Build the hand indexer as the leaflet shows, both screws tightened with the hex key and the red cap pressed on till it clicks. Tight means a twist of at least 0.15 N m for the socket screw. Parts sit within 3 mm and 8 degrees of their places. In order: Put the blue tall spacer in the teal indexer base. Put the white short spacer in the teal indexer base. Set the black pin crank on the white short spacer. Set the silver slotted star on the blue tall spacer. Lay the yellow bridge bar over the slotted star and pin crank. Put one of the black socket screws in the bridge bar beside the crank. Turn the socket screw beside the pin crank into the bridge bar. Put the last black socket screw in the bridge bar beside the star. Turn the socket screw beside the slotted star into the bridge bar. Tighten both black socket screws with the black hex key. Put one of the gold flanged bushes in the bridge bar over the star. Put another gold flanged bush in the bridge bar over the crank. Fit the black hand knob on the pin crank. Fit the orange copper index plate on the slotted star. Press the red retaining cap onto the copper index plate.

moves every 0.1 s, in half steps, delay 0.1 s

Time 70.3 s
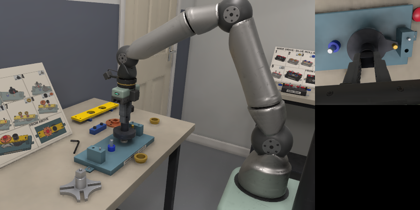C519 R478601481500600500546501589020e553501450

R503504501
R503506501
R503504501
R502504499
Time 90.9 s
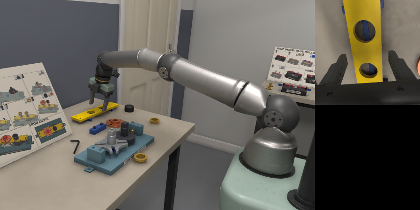C519 R438617555483598510585520451069e516550490

hold
hold
hold
R500500500
R498502501
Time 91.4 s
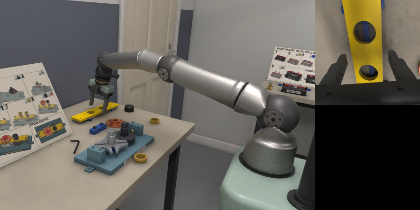C519 R438618555483598510585520451069e516551490

R498504501
R501506502
R498506501
R498508501
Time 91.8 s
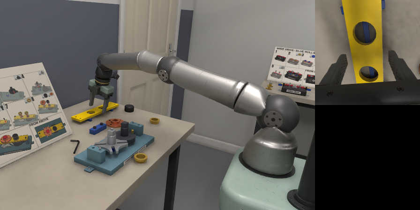C519 R438619555483598510585520451069e516552490

R498510501
R498510501
R498510501
R498508501
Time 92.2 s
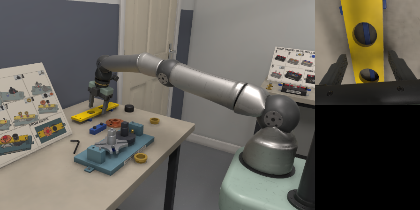C519 R438621555483598510585520451069e516555491

R498508501
R498510501
R498506501
R500504500
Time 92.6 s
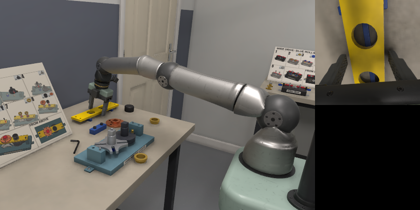C519 R437623555483598510585520451069e516558492

hold
hold
hold
R500500500500500500460
R500500500500500500460
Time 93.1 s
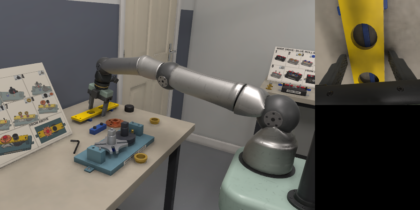C519 R437624555483598510585520451069e516558492

R500500500500500500460
R500500500500500500490
R500500500500500500490
R500500500500500500490
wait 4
R500498500
R500496500
R500492500
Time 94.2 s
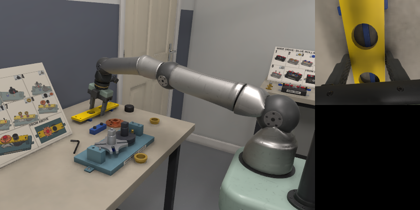C519 R437623556483598510585520451056e516557492

R500488500
R500484500
R502484499
R503478498
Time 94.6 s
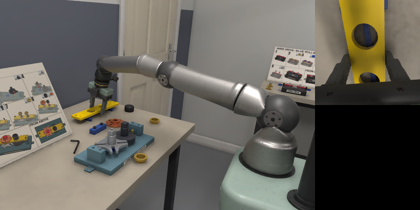C519 R437621556483598510585520451056e516557492

R504474495
R506472494
R509474495
R509474495
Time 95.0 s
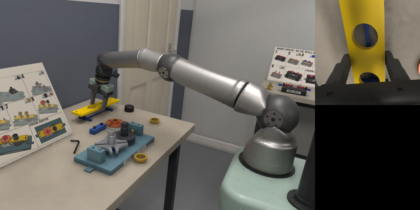C519 R438616555482598510585520451056e516550490

R507478496
R505484497
R504490500
hold
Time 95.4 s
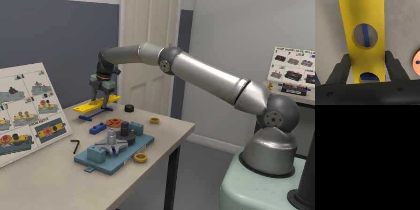C519 R440613554482598510585520451056e516544488

hold
hold
R507490496
R514480489
R521470485
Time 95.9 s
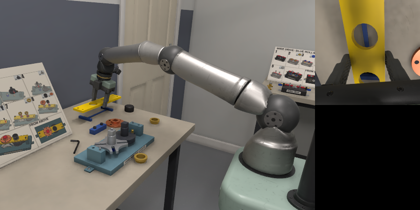C519 R440612554483598510585520451056e517542488

R528466481
R538456474
R546450468
R541460452499498498500
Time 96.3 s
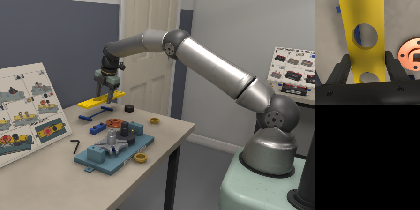C519 R447605549482598510585520451056e520526482

R533474435
R527480430499498498500
R529478429500498500500
R530480430500498500500
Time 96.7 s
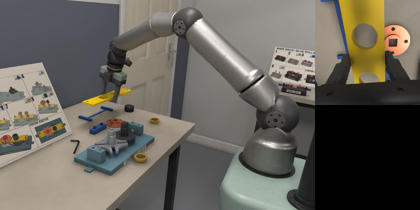C519 R455598536483598509586520452056e525509472

R532480429500496500500
R529480429
R526478428499498498500
R520484432
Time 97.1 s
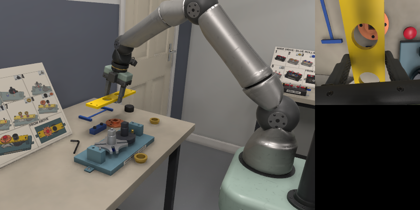C519 R461594521482598510587521454056e532497461

R516494437
R513498436
R513498433
R514498431
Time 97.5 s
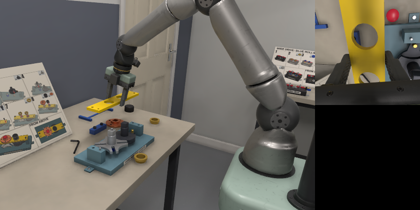C519 R465592506483598509587520455056e538491452

R513500429
R513500429
R516502430
R517500431
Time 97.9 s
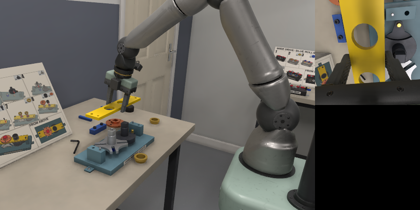C519 R468593490483598509587520455056e542486444

R518502433
R515512447
R512524462
R508524474
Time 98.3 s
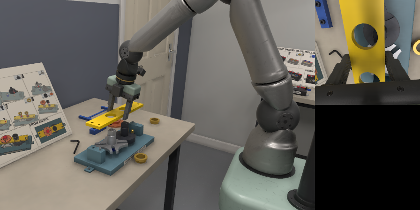C519 R472594476483598509587520455056e547483438

R507516481
R505506490
hold
R500498500
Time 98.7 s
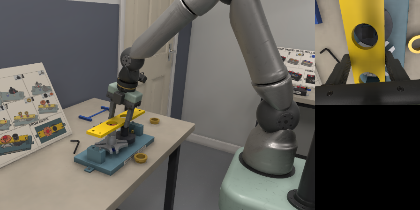C519 R473599472483598509587520455056e546483437

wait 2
R500500500
R500504500
R500506500
R500510500
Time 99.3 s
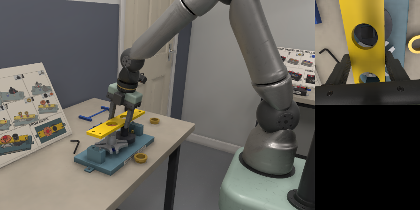C519 R473599472483598509587519455056e546484437

R501514502
R501518502
R500518500
R500518500
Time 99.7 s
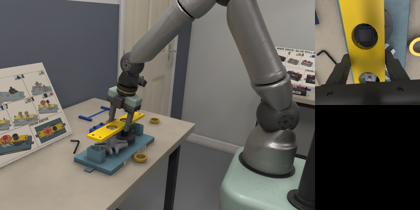C519 R473603472483598509587519455056e544485438

R501516502
R501512502
R500508500
R502506499
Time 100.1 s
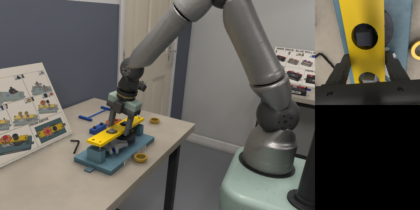C519 R473606472483598509587519455056e541486438

hold
R500498500
hold
hold
hold
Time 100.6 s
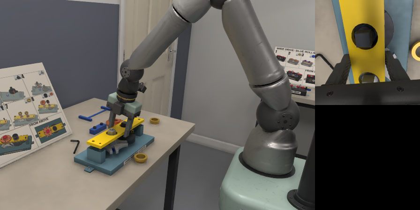C519 R473608472483598509587520455056e541486438

hold
R499500498
hold
R500500500
R500500500
R500502500
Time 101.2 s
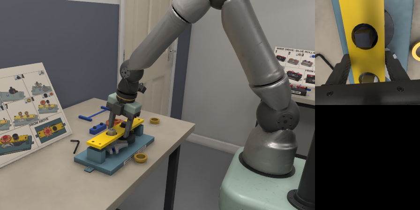C519 R473608472483598509587520455056e541487438

hold
R500500500
R500500500
R500502500
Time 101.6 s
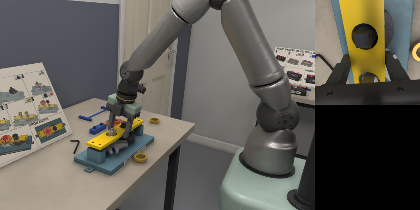C519 R473609472483598509587519455056e540487439

hold
hold
R500502500
R500502500
R500502500
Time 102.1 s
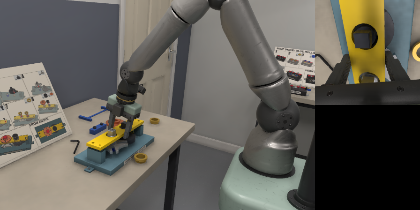C519 R473609472482598508587519455056e540487439

R500500500
R500502500
R500502500
R500502500
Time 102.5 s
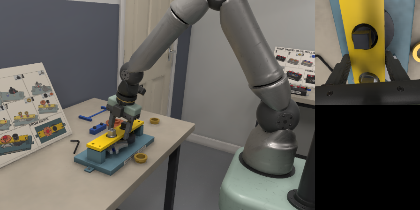C519 R473610472483598509587519455056e539488439

hold
R500500500
R503500501
R503502501
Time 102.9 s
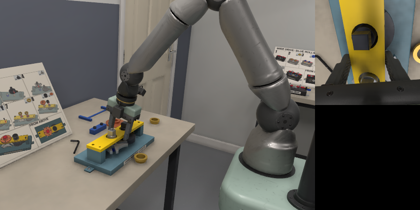C519 R473611472483598509587519455056e539488439

R500500500
R500502500
hold
R500498500
hold
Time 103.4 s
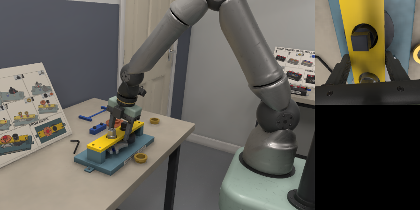C519 R473611472482598509587520455056e539488439

hold
hold
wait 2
R500500500500500500515
R500500500500500500512
